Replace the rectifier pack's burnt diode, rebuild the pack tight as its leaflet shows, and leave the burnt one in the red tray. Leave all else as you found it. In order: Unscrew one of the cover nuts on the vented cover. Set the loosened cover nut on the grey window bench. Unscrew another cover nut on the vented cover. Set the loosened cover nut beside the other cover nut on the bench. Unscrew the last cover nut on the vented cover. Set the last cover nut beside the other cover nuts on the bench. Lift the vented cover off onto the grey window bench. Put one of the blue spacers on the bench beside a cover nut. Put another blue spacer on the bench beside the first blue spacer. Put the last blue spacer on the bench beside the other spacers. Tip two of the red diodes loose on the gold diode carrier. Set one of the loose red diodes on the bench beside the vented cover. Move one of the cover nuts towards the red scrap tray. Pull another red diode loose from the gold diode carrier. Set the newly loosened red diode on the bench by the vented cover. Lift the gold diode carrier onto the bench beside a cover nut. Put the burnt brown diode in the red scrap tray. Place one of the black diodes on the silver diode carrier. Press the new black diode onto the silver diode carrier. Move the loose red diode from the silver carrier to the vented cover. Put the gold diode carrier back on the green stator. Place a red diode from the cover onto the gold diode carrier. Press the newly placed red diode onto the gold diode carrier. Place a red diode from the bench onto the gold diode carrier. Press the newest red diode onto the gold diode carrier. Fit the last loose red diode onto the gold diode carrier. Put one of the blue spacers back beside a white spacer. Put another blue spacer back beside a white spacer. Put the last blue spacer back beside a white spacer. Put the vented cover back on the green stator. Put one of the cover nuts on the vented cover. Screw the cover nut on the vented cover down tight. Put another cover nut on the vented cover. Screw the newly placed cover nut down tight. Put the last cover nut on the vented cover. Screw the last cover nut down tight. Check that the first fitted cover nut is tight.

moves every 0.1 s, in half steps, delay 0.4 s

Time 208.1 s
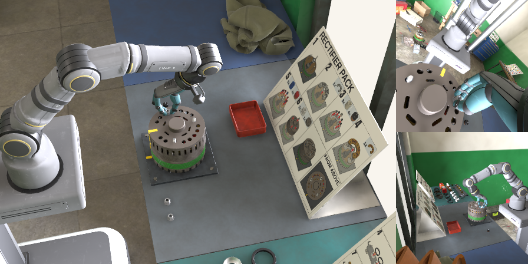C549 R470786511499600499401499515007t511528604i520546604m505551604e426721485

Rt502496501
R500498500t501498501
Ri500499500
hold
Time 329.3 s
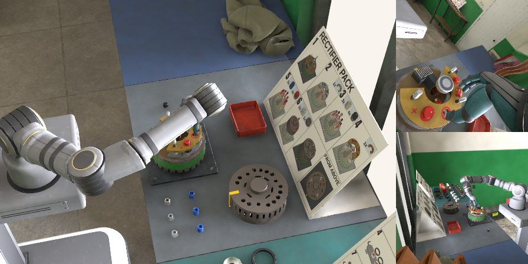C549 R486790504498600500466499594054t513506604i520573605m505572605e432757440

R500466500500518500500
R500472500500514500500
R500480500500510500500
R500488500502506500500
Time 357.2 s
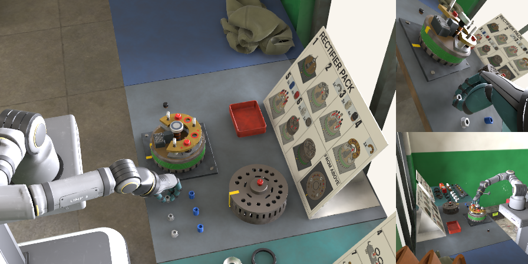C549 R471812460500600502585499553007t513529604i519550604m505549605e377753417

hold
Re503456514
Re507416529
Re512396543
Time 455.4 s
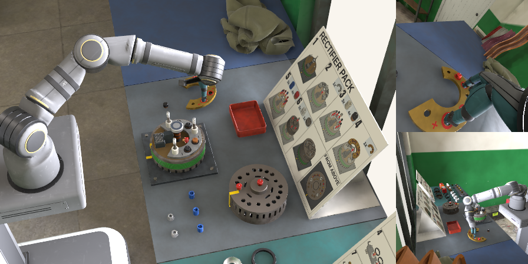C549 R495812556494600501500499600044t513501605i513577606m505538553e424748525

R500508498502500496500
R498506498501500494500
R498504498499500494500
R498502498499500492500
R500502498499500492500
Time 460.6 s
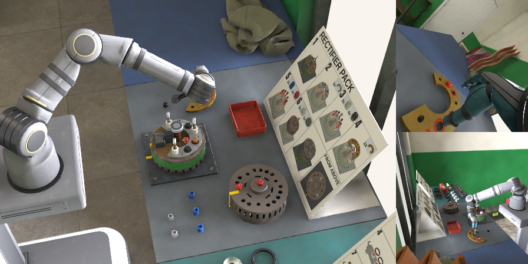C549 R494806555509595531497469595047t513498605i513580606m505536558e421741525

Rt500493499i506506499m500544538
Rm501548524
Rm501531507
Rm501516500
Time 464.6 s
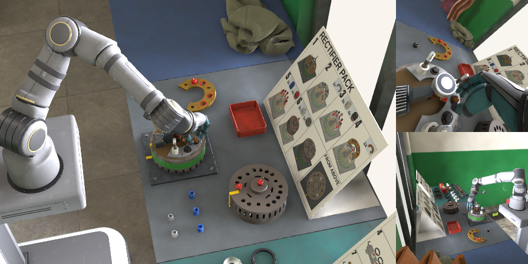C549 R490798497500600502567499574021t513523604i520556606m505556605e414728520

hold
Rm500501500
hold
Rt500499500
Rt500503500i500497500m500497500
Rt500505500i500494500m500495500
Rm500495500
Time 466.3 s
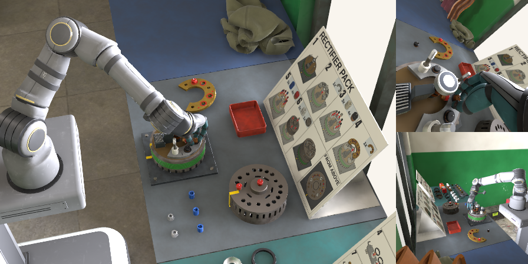C549 R489799497500600501567499574010t513526604i520549605m505549604e414729520

R502500500
R502496500
R502494500t500507498i499497499
R502492500t500508498i499496499m500498499
R502490500t501509498
R502490500t501510497i499495499m500497499
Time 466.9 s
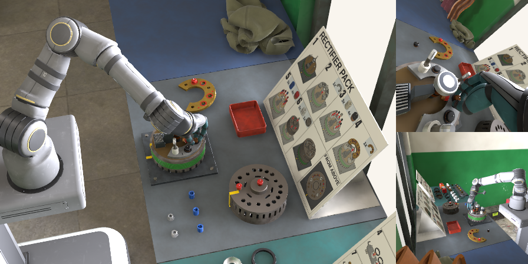C549 R490799497500600501567499574008t513528604i520549605m505548604e414729520

Rt501512496i499494498m500496498
R502496500t501513496i499493498
Rt501514496m499495498
Rt501515495i499492497
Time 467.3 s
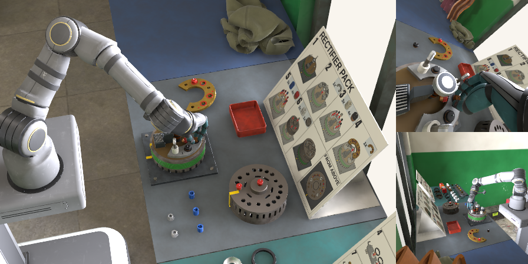C549 R490798497500600502567499574008t513528604i520548605m505548604e414728520

Rt501516495m499494498
hold
R502502500
R502506500
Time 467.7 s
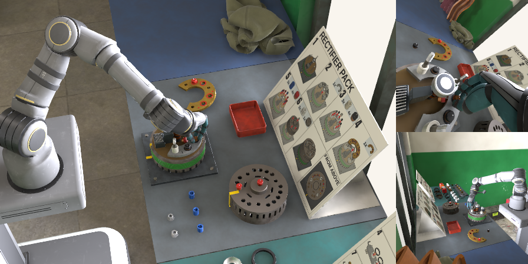C549 R490797497500600502567499574007t513529604i520548605m505548604e414728520

R502510500
R500510500
R500510500t501513495m500497498
R500508500i498493497
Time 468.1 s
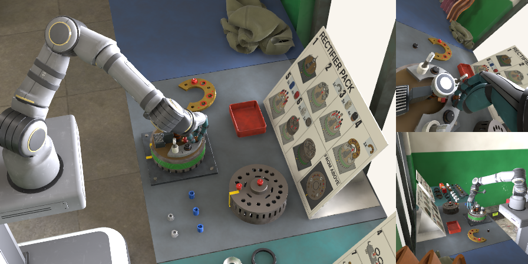C549 R490797497500600502567499574006t513529605i520548605m505547604e414728520

hold
R502508500t502514495
Rt502515494i498492497m500496498
hold
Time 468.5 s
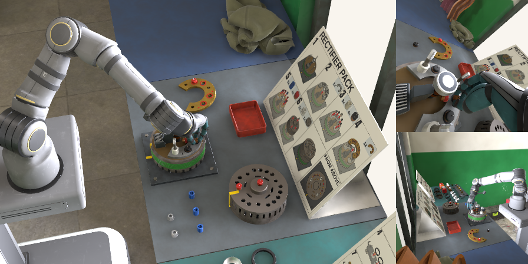C549 R490798497500600502567499574005t513529605i520548605m505546604e414728520

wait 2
R500506498504500498500
R500506498507500493500
R498506498511500491500
R498504498513500491500
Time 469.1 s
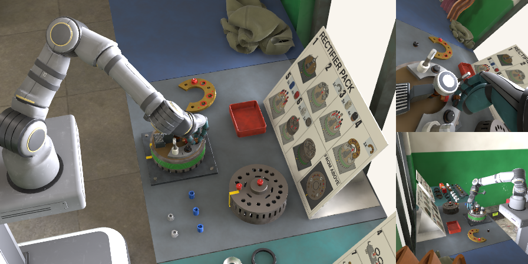C549 R490799497500600502567499574005t513529604i520548605m505546604e414729520

R500504498513500491500
R500504498513500489500
R498504498511500489500t501513496i498490496
R498504498511500489500
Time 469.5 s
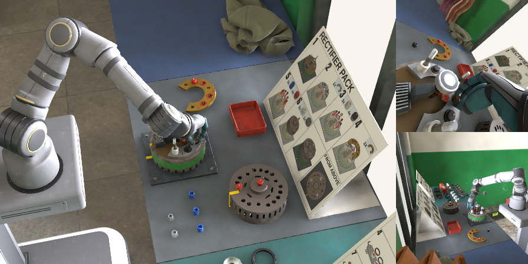C549 R490799497504600505567494574005t513530603i520548605m505547604e414727519

R500504498511500491500
R500504498511500491500
hold
hold
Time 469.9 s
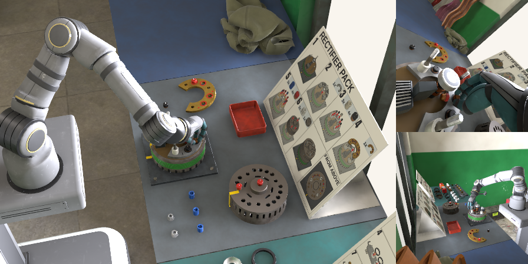C549 R489798497511598514566482573005t512531603i520549605m505547604e414725516

hold
R502504502498500502500
R502500502494500505500t501510497
R504498502491500509500
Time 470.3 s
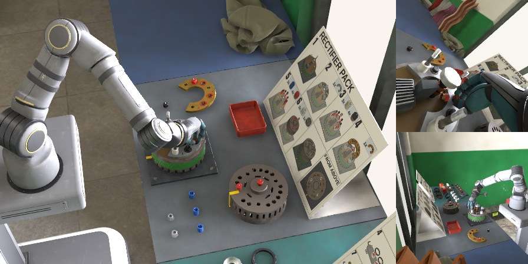C549 R489798496516597519565476572005t512531603i521549605m505547604e415725514

R504496502491500509500t501509497m500496498
R504492502489500509500
R504490502489500509500i498491497m501497499
R504488502489500509500m501498499
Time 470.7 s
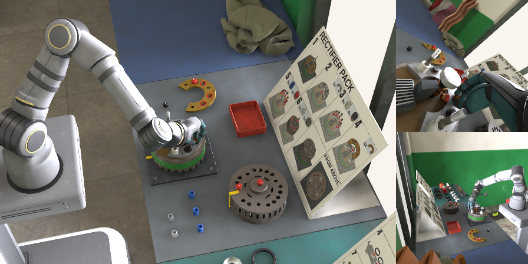C549 R489798496514597517565478572005t512531604i520549605m505547604e415725515

R502488502493500509500
R502492502495500507500
hold
hold
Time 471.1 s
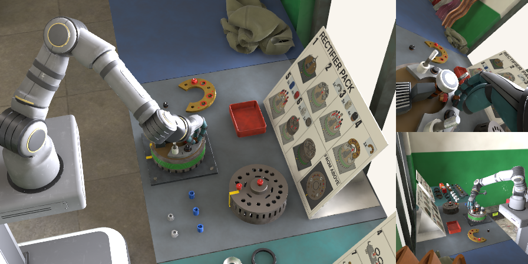C549 R490797497508599510566487574006t512529604i520548605m505546604e414726517

hold
R500500500
R500504502498500502500
R500506502496500504500
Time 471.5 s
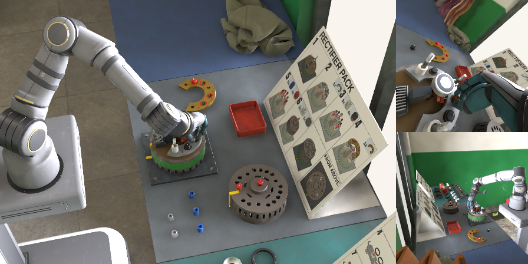C549 R490796497504600506567493574006t513529604i521548605m505547604e413726518

R500508502496500504500
R500508502
hold
hold
hold
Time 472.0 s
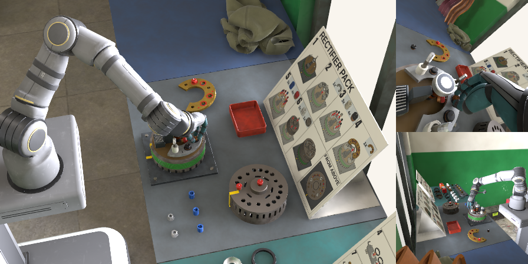C549 R490797497503600505567495574006t513529604i521548605m505547604e413727518

R500500500498500502500t502509498i498494498m500499500
Rt501503499i499498499
R500500500498500502500t500499500i500501500m500501500
R500500500498500502500t500499500i500501500m500502500
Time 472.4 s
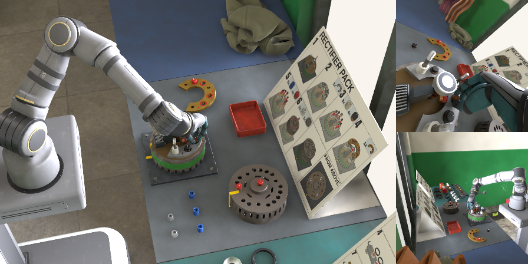C549 R490798497502600504567496574006t512528604i520547605m505547604e414727519

R500502500498500502500t500499500i500502500m500503500
R502504500496500502500t500498500i500502500m500503500
R502506500t500497500i500503500m500503500
R502506500
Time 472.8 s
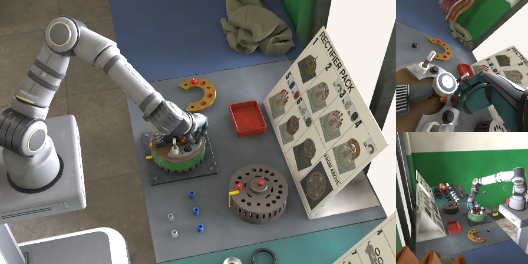C549 R490798497501600503567497574008t512527604i520548605m505547604e414727519

R500504498t500499500i500504500m500502500
R500504498i500504500
Rt501499500i500504500
Ri500503500
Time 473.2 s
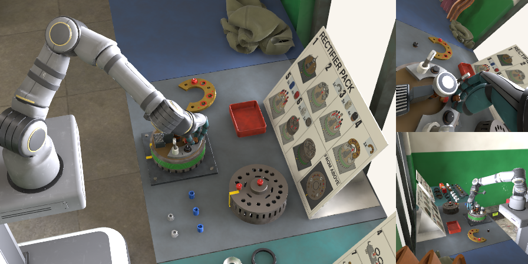C549 R490798497500600501567499574013t512525604i520551605m505550604e414728519

hold
Rt501501500i500499500m500500501
Rt501503500i500496500m500497501
hold
Rt501504500i500496500m500496500
Ri500496500
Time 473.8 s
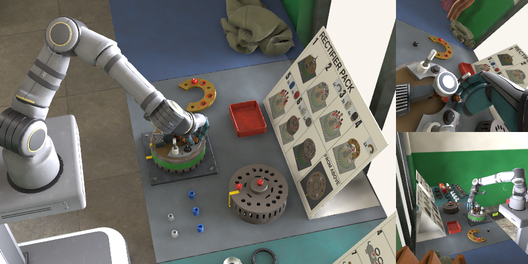C549 R490799497500600501567499574016t512525604i520555605m505552604e414728519

Rt500504500i500496500
Rt500501500i499500500
Rt501507498i499498499m500497499
Rt502514495i499495497m499494497
Rt502517494i499492497m499492496
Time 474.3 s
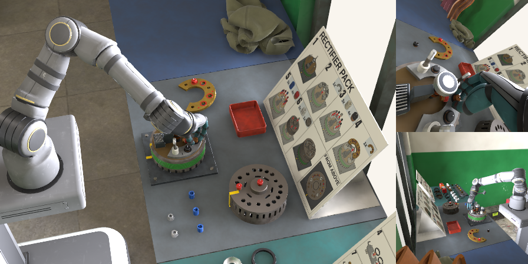C549 R490799497500600501567499574011t512527604i520550605m505549605e414728519

R502504500502500502500
R502502500505500506500i498492497
R504502498509500509500
R504502498513500513500
R506502495516500516500i499492498m500494498
R506502495520500520500
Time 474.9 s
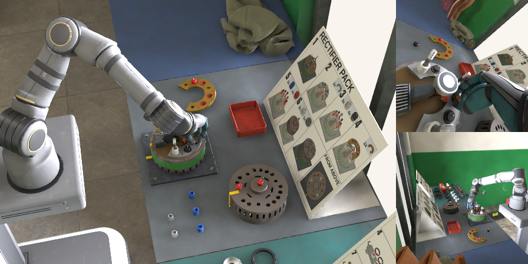C549 R490799497499600501567500574007t512529604i520549605m505547604e414728519

R507500493521500524500
R507502493523500524500
R505502493523500524500
R505502493523500524500
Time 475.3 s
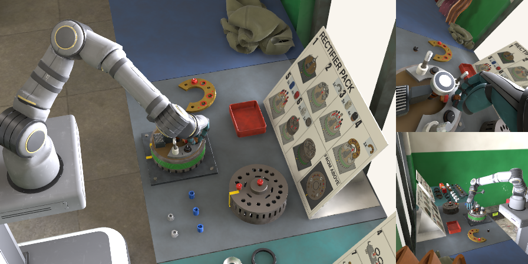C549 R490799497492599508567499574007t512529604i520549605m505546604e418729516

R503504494518500522500t501516494i498492497m500496499
R504504496514500515500
hold
hold
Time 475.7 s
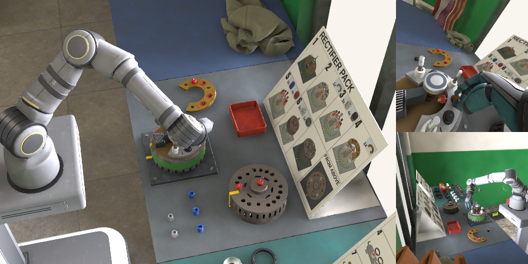C549 R491798497476594523567499574006t513528604i521549605m505546604e427732509

hold
R500502500498500498500t500515495m500498500
R498500500493500495500
R496498502489500491500t500514495i498493497
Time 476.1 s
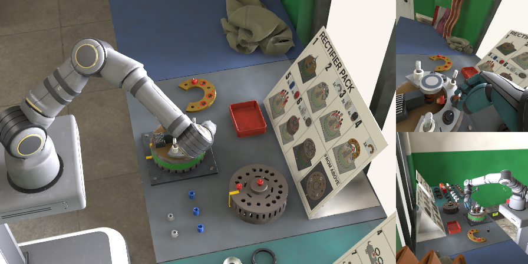C549 R491798496469590530567499574006t513528604i521549605m505545603e430734506

R496496504487502487500m501499500
R496492504486500485500
R496490504486500485500t500513496
R494490505489500487500t499512496
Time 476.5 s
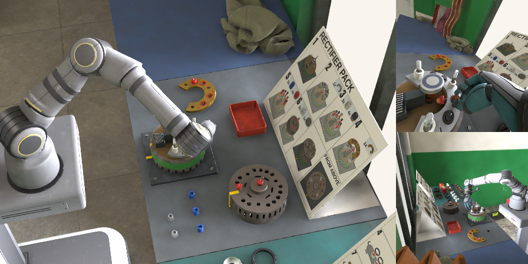C549 R491798496471592528567499574006t513528604i521549605m504546604e429733507

R494490503489500487500
R496488502491500489500
R498488502493500493500
hold
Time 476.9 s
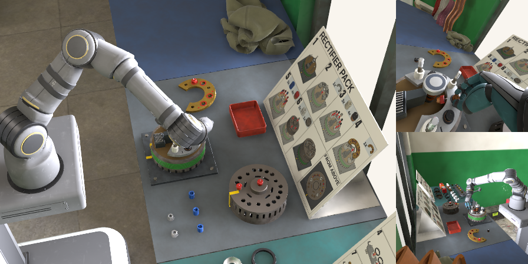C549 R490797497481596518568500574007t513529604i521550605m505546604e423730512

R500494502498498498500
hold
hold
hold
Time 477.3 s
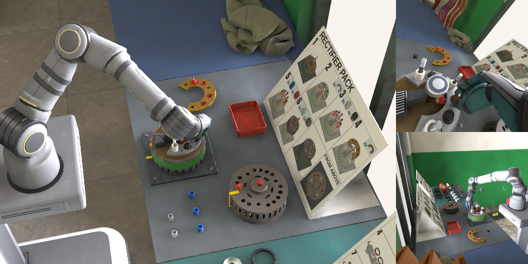C549 R490796497486598514568499574007t513529604i521550605m505546604e420728513

hold
R498498500499500494500
R496498502497502488500
R494498503492502485500e476494519
R494498503490500483500
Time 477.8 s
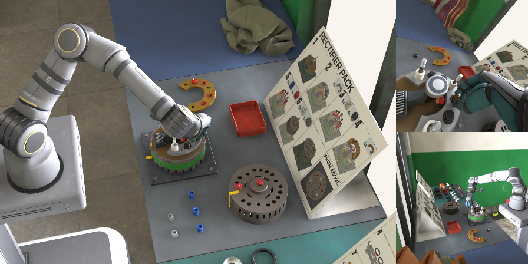C549 R490796497487598512567500574007t513529604i521550605m505546604e419728514

R494498503490500481500
R496498502490500481500
R496498502490500485500
R496498502489498487500
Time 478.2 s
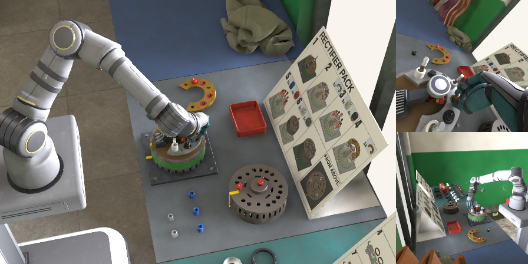C549 R490795497494599509568497574007t512529604i521550605m505546604e417727515

R496500502489500487500
R496500500489500489500
R498500500493500491500
R500498500495500494500
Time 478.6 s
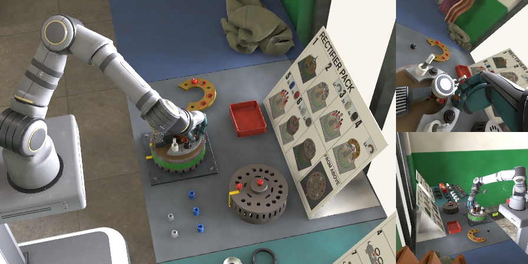C549 R490795497506600502567494574007t512529604i520550605m505547605e411725519

hold
R500500500498500498500
R500500500
hold
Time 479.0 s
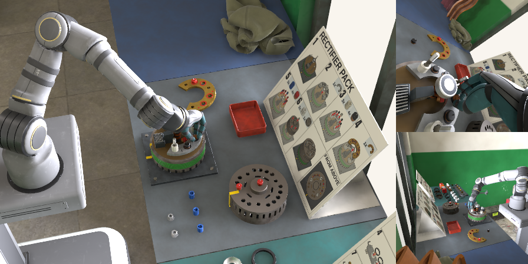C549 R489795497512599497567494574007t511529604i520550605m506547605e408725521

Rt502511496i498491497
R500500500500498502500
R502502500503498506500
R504504498505500512500
R504506498505500514500
R504508500506500516500
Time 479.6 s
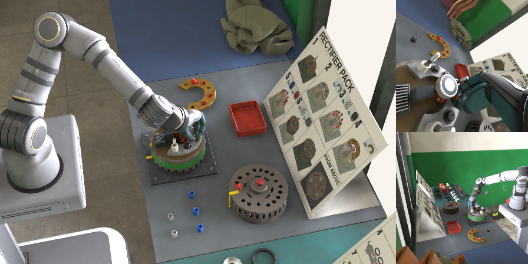C549 R489795497513599496567494574007t511529604i520550605m506547605e407725521

R502508500505500514500
R502508500505500512500
R502504500503500508500
hold
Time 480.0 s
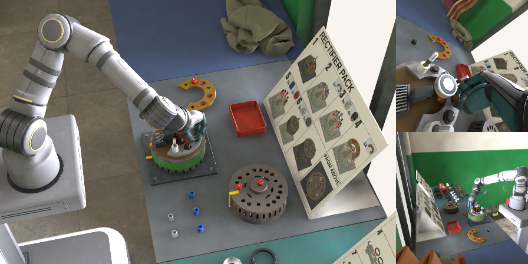C549 R490796497507600498567496574007t512529604i520550605m506547605e410726520

hold
hold
Rt501506499i499496499m500499500
Rt499500500i500499500m500499500
